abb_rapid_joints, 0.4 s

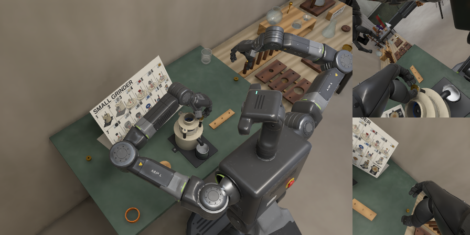R joints 146 77 -108 122 -88 82 -140, 407 -320 1091, 0 0 -100, 100 8 0, 60, tips 15 9 125, 24 84 126, 6 84 126, -10 41 66, -21 39 60. L joints 98 25 -77 109 106 -68 -16, 360 -46 995, 0 1 -100, 17 99 1, 13, tips 16 -33 124, 23 -60 126, 6 -61 125, -10 -40 66, -22 -39 59. Torso joints 230. Base. Camera -160 529 2078, 44 -37 -82, -65 -76 -1
T_ROB_R: MoveAbsJ [145.7,77.0,-107.6,121.6,-88.1,82.3,-139.7], vmax, fine, tool0;
T_ROB_R: g_MoveTo 60.2;
T_ROB_R: Set_thumb [15.0,8.8,124.8];
T_ROB_R: Set_index [23.6,84.0,125.7];
T_ROB_R: Set_middle [6.2,84.0,125.7];
T_ROB_R: Set_ring [-9.7,40.5,66.2];
T_ROB_R: Set_little [-21.1,38.8,59.8];
T_ROB_L: MoveAbsJ [98.3,25.1,-76.9,108.7,106.2,-67.5,-15.9], vmax, fine, tool0;
T_ROB_L: g_MoveTo 12.6;
T_ROB_L: Set_thumb [15.7,-32.8,124.5];
T_ROB_L: Set_index [23.4,-60.3,125.6];
T_ROB_L: Set_middle [6.2,-60.5,125.4];
T_ROB_L: Set_ring [-10.2,-40.0,66.0];
T_ROB_L: Set_little [-21.6,-39.1,59.5];
Set_torso [229.7];
Set_base [0.0,0.0,0.0];

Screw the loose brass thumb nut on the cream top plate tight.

T_ROB_R: MoveAbsJ [145.8,76.8,-107.5,121.7,-88.1,82.4,-139.6], vmax, fine, tool0;
T_ROB_R: g_MoveTo 60.9;
T_ROB_R: Set_thumb [15.1,8.9,124.8];
T_ROB_R: Set_index [23.6,84.2,125.7];
T_ROB_R: Set_middle [6.1,84.1,125.7];
T_ROB_R: Set_ring [-9.7,40.6,65.5];
T_ROB_R: Set_little [-20.9,38.7,59.8];
T_ROB_L: MoveAbsJ [98.4,26.8,-76.1,112.6,99.5,-65.9,-2.2], vmax, fine, tool0;
T_ROB_L: g_MoveTo 11.7;
T_ROB_L: Set_thumb [11.7,-33.7,124.6];
T_ROB_L: Set_index [23.6,-59.5,125.0];
T_ROB_L: Set_middle [6.1,-60.5,125.7];
T_ROB_L: Set_ring [-10.5,-40.1,65.6];
T_ROB_L: Set_little [-21.2,-39.6,59.6];
Set_base [0.1,0.1,0.0];
